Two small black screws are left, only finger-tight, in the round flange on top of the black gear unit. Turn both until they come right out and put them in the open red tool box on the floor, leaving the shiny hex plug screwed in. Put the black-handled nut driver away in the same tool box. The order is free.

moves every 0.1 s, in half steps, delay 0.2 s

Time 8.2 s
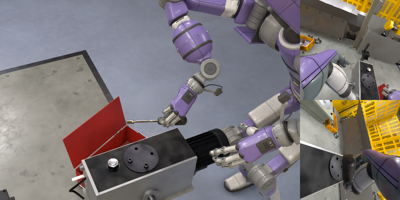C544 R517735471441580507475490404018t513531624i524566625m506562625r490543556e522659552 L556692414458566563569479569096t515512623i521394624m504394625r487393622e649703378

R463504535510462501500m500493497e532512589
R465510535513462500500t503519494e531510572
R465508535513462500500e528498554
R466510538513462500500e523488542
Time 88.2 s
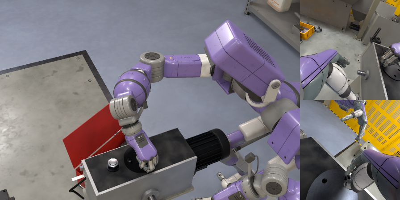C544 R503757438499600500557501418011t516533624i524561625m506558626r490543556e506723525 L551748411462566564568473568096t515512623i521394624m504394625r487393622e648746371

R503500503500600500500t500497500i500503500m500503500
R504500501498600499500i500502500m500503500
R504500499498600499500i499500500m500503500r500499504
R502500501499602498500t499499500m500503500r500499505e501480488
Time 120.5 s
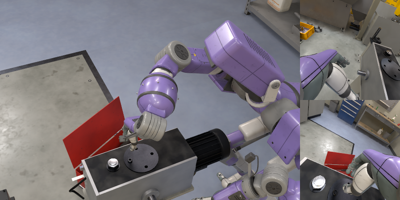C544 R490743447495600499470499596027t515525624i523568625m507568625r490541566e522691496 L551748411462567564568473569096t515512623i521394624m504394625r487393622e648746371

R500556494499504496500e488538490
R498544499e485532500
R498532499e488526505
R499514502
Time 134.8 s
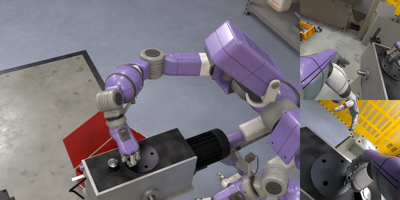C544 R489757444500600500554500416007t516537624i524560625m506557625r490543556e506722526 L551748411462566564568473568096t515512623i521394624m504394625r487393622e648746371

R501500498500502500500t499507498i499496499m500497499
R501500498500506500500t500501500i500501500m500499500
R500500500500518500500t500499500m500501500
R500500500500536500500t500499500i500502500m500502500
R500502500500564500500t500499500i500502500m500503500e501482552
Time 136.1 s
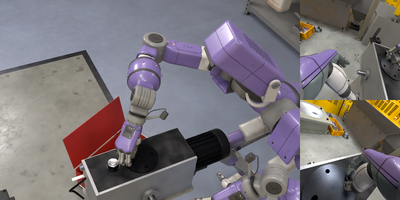C544 R490758444501600501444501417017t516531624i524563625m506563625r490542557e508713539 L551748411462566564568473568096t515512623i521394624m504394625r487393622e648746371

R500500500500606500500e504482414
R502500499502606501500m501501500r500500503e511478407
R502502499502604501500r500500502e517480401
R501500498502604501500r500500502
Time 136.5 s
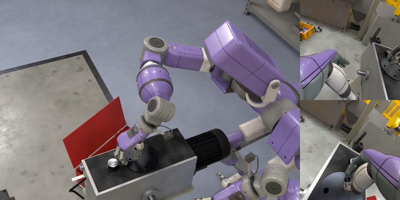C544 R490757444501600499401501486019t515530624i524564625m506564625r490540564e508708521 L551748411462567564568473568096t515512623i521394624m504394625r487393622e648746371

R501500498502606499500e526498405
R502502499502604499500t500499500e533488408
R502500499502602499500e538486413
R502502499502604499500e546484415
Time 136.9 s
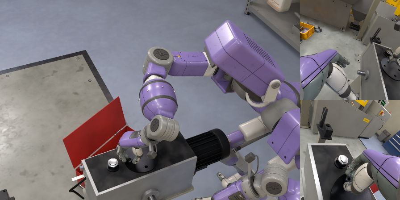C544 R490757443501600499418501557019t515530624i524564625m507565625r490540566e513706502 L551749411462567564568473568096t515512623i521394624m504394625r487393622e648746371

R500502500500602500500e551478419
R500500500499568502500
R499500498499532502500e519498472
hold
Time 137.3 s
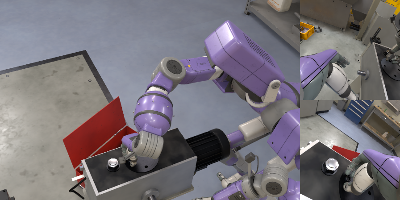C544 R490758443501600500469501595020t515529624i524563625m507564625r490540566e521703490 L551748411462567564568473568096t515512623i521394624m504394625r487393622e648746371

hold
R499500502501496498500t500501500i500499500m500499500
R499500502501494498500t500504500i500496500m500496500
R502500501500482500500
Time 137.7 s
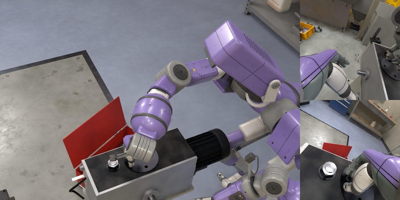C544 R490757443500600499482501598020t515529624i524564625m507565625r490540566e523703486 L551748411462566564568473568096t515512623i521394624m504394625r487393622e648746371

R502500501500464500500t500504500i500496500m500495500
R500500500500436500500t500503500i500496500m500496500
R500500500500412500500t500503500i499500500
R501500502500398500500t500504499i499498499m500498499
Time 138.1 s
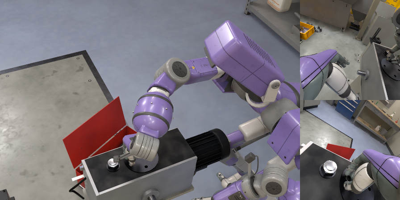C544 R490757443500600500464500593012t515533624i524560625m507560625r490540566e521699491 L551748411462566564568473568096t515512623i521394624m504394625r487393622e648746371

R501502502500396500500t501515495i498493497m499494497r500500498e466490588
R499502502501396498500t502524490i498487495m499490494r500500497e460516593
R500500500499398498500t501522491m499491495e457544596
R499500502498398499500m500491496r500500497e461560599
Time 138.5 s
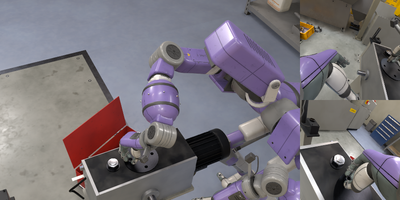C544 R490758443500600500411500546008t516535624i523559625m506558625r490540565e514697508 L551748411462566564568473568096t515512623i521394624m504394625r487393622e648746371

R499500502498398499500r500500497
R498500501500396500500
R498500501500398500500t502519492r500500497
R498500501500398500500i498489496e498524570
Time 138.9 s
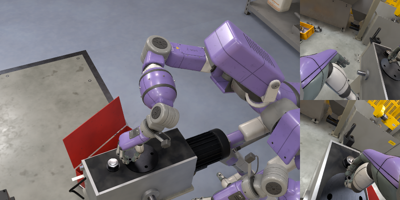C544 R490758444501600500402501482007t515536623i523559625m506557624r490541561e509705524 L551748411462566564568473568096t515512623i521394624m504394625r487393622e648746371

R498500501501398498500t501518494i498490497m499492497r500501497
R498500501501400498500t501517494
R498500499499400498500r500501498
R498500499501404498500t501515495i499491497m500493497r500501499
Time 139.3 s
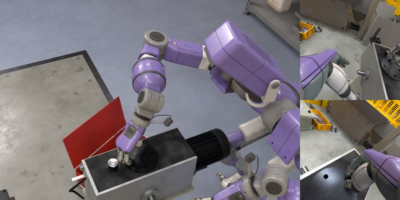C544 R490757444500600501448501415007t515536624i523559625m506557625r490541558e508712540 L551748411462566564568473568096t515512623i521394624m504394625r487393622e648746371

R498500499501402498500t501513495i499492497m500495497
R498500499501398498500t500512496m500495498r500501499e494528444
R498500499501400498500t500511496i498493498
R501500498501428498500t500512496
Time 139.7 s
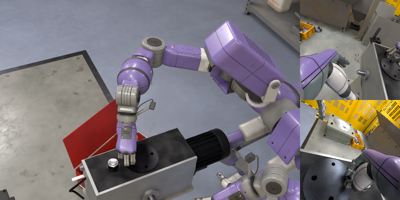C544 R489757444499600501515501401007t515536624i524559625m506557625r490542556e506720534 L551748411462566564568473568096t515512623i521394624m504394625r487393622e648746371

R500500500501468498500
R500500500i499492497
hold
Rt499509497i499493498m500496498
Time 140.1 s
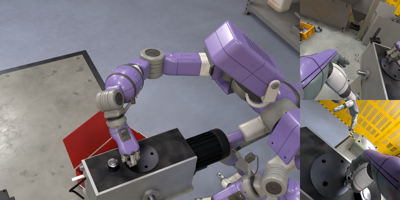C544 R489757444499600500554500416008t516536624i524559626m506557625r490543556e506721526 L551748411462567564568473568096t515512623i521394624m504394625r487393622e648746371

R500500500502502499500t500504499i499498499m500498499
R500500500502506499500t500499500i499501500m500501500
R500500500501516498500i499502500m500501500
R502502501501532498500t500499500i500502500m500502500
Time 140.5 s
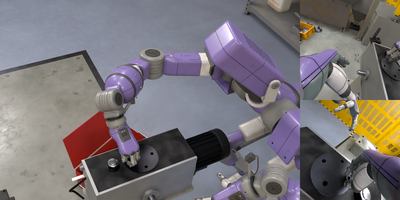C544 R489757444499600500553501415009t516535624i524560626m507558625r490543556e506721526 L551748411462566564568473568096t515512623i521394624m504394625r487393622e648746371

R502502501502558501500t500498500i500502500m500502500e502484551
R501500502502584501500t500496500i500503500m500504500
R501500502500596500500i500504500
R502500501498598499500t500499500r500500501e509460540
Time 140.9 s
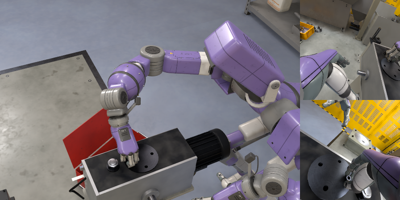C544 R489757444499600501532501405012t516533624i524562625m507560625r490543556e506720532 L551748411462566564568473568096t515512623i521394624m504394625r487393622e648746371

R504502499498596499500m500501500r500499502e506464514
R504502499498598499500m500501500e502482494
R502502499498602499500r500499502
R501500498498604499500
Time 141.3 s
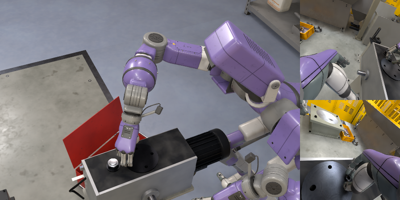C544 R490757444500600501457501410018t516531624i524565625m507563625r490542557e508712540 L551748411462566564568473568096t515512623i521394624m504394625r487393622e648746371

R498500499500606500500t500499500r500500501
R500500500502604501500r500500501e505474418
R501502498502606501500i500499500r500499504
R501500498502604501500r500499505e515482400
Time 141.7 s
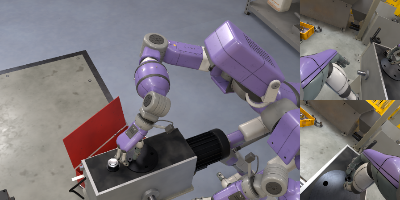C544 R490757444501600500407501462019t516531624i524565625m507564625r490542558e508708527 L551748411462566564568473568096t515512623i521394624m504394625r487393622e648746371

R501502498502604499500r500499505e521486402
R502500499502606499500
R502502499502606501500e528504406
R502502499502604501500r500500501e535494416
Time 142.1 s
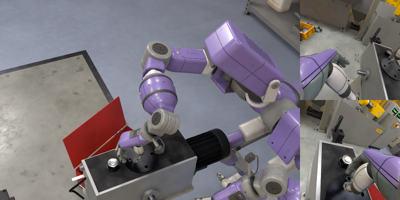C544 R490757443501600499407501536019t515530624i524565625m507564625r490540564e511706508 L551748411462567564568473568096t515512623i521394624m504394625r487393622e648746371

R502502499501604498500e542484414
R500502500501604498500e550480417
R498502499500580500500e544484436
R501500498500542500500t500499500m500501500
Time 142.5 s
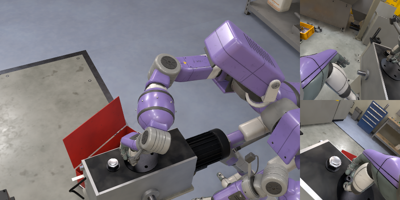C544 R490758443501600499456501590018t515530624i524563625m507564625r490540565e520703491 L551748411462567564568473568096t515512623i521394624m504394625r487393622e648746371

R501500498500510500500
hold
hold
R500502500500498500500t500504500i500495500m500495500r500500501
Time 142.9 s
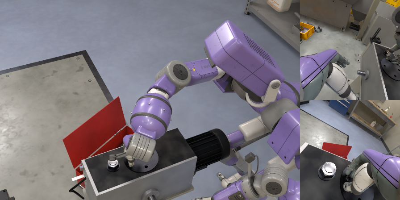C544 R490757443500600499482501598020t515529624i524564625m507564625r490540565e523703486 L551748411462567564568473568096t515512623i521394624m504394625r487393622e648746371

R500502500500494500500
R500502500500482500500t500504500i500495500m500495500
R500502500500464500500t500504500i500496500m500496500
R500500500500436500500i500499500
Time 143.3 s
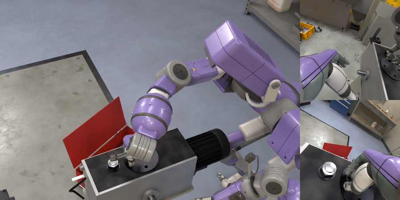C544 R490757443500600500479500598013t515532624i524561626m507560625r490540566e522702487 L551748411462566564568473568096t515512623i521394624m504394625r487393622e648746371

R500502500500410500500t500509497i499495498m499496498r500500499
R500502500501400498500t501518493i498490496m499492495r500500497
R501502502501398498500t502521492i498489496m499491495e466492586
R501500502499394498500t501518493r500500497e460514594
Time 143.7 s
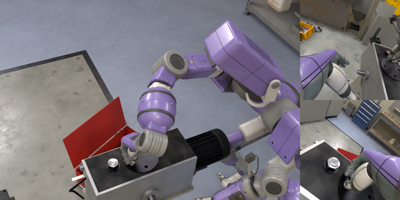C544 R490757443500600500435500576008t516535624i524559625m506558625r490540566e518696499 L551748411462566564568473568096t515512623i521394624m504394625r487393622e648746371

R501500502498396499500t501519493i498489496r500500497e456544602
R499500502500396500500t501518493m500492497e460560601
R498500501500398500500t501517494r500500497
R498500501501398498500t500516494i497490497
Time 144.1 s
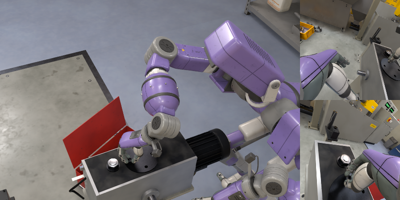C544 R490757443500600500401500510006t516536624i524558625m505557624r490540561e510703519 L551748411462566564568473568096t515512623i521394624m504394625r487393622e648746371

R499500502501396498500t500515494i498491497m500493497r500501497
R498500501499396498500t500514495m500494497e498528572
R498500501499398498500t500512496i498492497m500495498r500501498
R498500501498400499500r500501498
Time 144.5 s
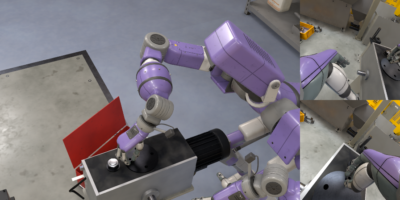C544 R490757444500600501420501440007t516536624i524558625m506557625r490541558e508709536 L551748411462566564568473568096t515512623i521394624m504394625r487393622e648746371

R498500501498400499500t500511496i498493497
R496500501501404498500m500496498r499501499
R496500499501402498500e492532464
R496500499501398498500t499513495i498491497m500495497
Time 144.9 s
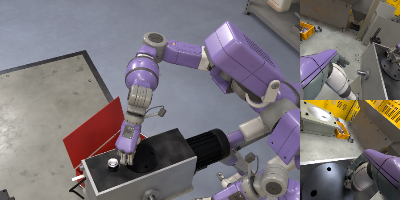C544 R490757444499600501480501402007t516536624i524558625m506557625r490542556e507716539 L551748411462566564568473568096t515512623i521394624m504394625r487393622e648746371

R496500499501400498500t499515495m500494498
R499500498501430498500t499516494i498490496m500493497
R499500498501470498500i498489496
R498500499501494498500m500494497
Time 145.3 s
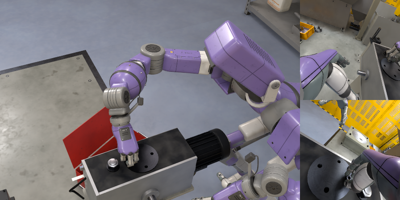C544 R489757444499600500548501412007t516536624i524559625m506557625r489543556e506721527 L551748411462567564568473568096t515512623i521394624m504394625r487393622e648746371

Rt499515495i498490497
hold
Rt499513496i498492497m500495498
R498500499502504499500t499505498i499497498m500498499
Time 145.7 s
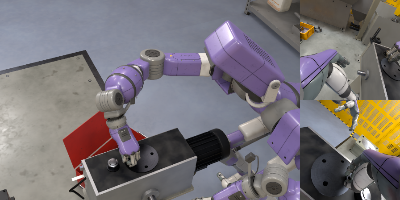C544 R489757444499600500554500416007t516536624i524558625m506557625r489543556e506722526 L551748411462566564568473568096t515512623i521394624m504394625r487393622e648746371

R498500499502506499500t500500499i500501500m500501500
R500500500501516498500t500499500i500501500m500501500e500490515
R500500500501532498500t500498500i500501500m500502500
R500502500500560500500t500498500i500502500m500502500
R500502500500584500500t500497500i500503500m500503500
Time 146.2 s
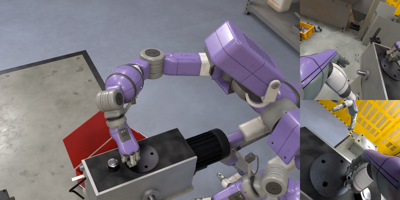C544 R489757444500600500547501412011t516534624i524560626m506559625r489543556e506720529 L551748411462566564568473568096t515512623i521394624m504394625r487393622e648746371

R501500502500598500500i500503500e506466556
R504500501499596498500t500499500
R504502501498596499500i500502500
R502500499498598499500m500501500r500499502e502482494
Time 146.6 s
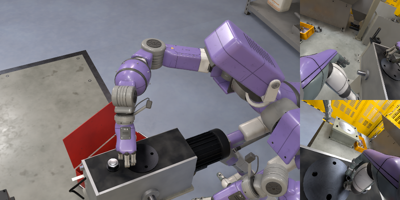C544 R489757444499600502490501401016t516531624i524563625m506562625r489543556e507715540 L551748411462566564568473568096t515512623i521394624m504394625r487393622e648746371

R501500498500598500500i500501500
R501500498500602500500m500501500r500499502
R500500500500604500500t500499500m500501500r500499503e501474432
R501500498500606500500
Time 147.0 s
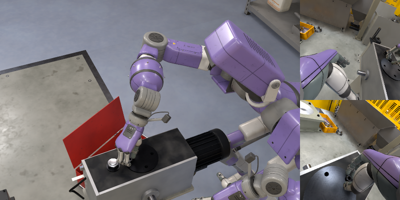C544 R490757444501600501428501431017t516531624i524564625m506563625r489542557e508710535 L551748411462566564568473568096t515512623i521394624m504394625r487393622e648746371

R501500498500606500500m500501500r501499505e508482409
R501500498502606501500e515482398
R501500498502604501500t499499500r500500504e521484400
R502502499502604499500r500500503
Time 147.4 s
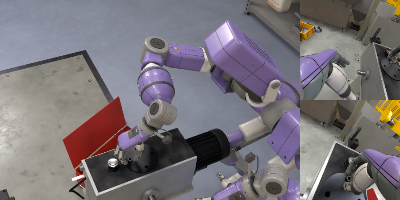C544 R490757444501600499400501499019t516530624i524564625m506564625r490540562e509706518 L551748411462567564568473568096t515512623i521394624m504394625r487393622e648746371

R502500499502606499500e528504404
R502502499502606499500e535496408
R502502499502604501500e544482415
R502502501500602500500e548480416
